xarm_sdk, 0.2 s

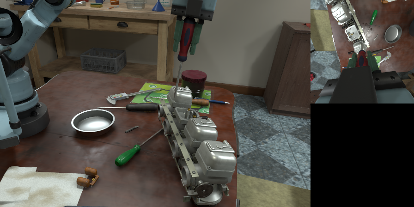R 393 -284 270, -13 2 -99, -80 58 12, 32. Camera 26 -741 424, 47 74 -48, 85 -52 3
arm.set_servo_cartesian([392.9, -283.9, 269.6, 173.0, -3.3, -125.7])
arm.set_gripper_position(285)

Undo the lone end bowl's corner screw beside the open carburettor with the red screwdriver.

arm.set_servo_cartesian([393.6, -283.3, 269.6, 175.4, -5.9, -154.4])
arm.set_gripper_position(199)
